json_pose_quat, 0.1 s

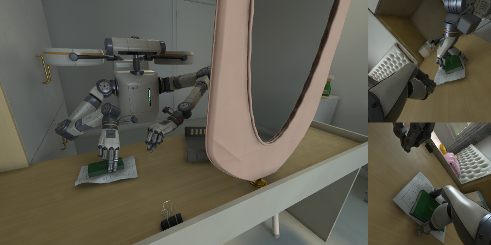R 415 -215 20, 5 -22 -97, 100 -3 6, 93, tips 15 -7 124, 24 101 126, 6 101 126, -10 40 66, -21 39 60. L 470 -62 78, 12 -41 -90, -29 86 -43, 0, tips 15 -43 123, 25 -49 125, 5 -50 125, -10 -41 61, -22 -40 55. Camera 1089 -229 438, -83 43 -36, 45 89 2
{"right": {"position": [0.415, -0.215, 0.020], "rotation": [0.098, 0.717, 0.688, -0.061], "gripper": 0.093, "thumb": [0.015, -0.007, 0.124], "index": [0.024, 0.101, 0.126], "middle": [0.006, 0.101, 0.126], "ring": [-0.010, 0.040, 0.066], "little": [-0.021, 0.039, 0.060]}, "left": {"position": [0.470, -0.062, 0.078], "rotation": [0.029, -0.156, 0.963, -0.218], "gripper": 0.000, "thumb": [0.015, -0.043, 0.123], "index": [0.025, -0.049, 0.125], "middle": [0.005, -0.050, 0.125], "ring": [-0.010, -0.041, 0.061], "little": [-0.022, -0.040, 0.055]}}

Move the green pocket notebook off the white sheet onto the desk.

{"right": {"gripper": 0.072, "thumb": [0.015, 0.005, 0.124], "index": [0.024, 0.090, 0.126], "middle": [0.006, 0.090, 0.125], "little": [-0.021, 0.039, 0.059]}, "left": {"position": [0.470, -0.062, 0.077], "thumb": [0.014, -0.044, 0.122], "index": [0.025, -0.050, 0.125], "little": [-0.021, -0.041, 0.055]}}
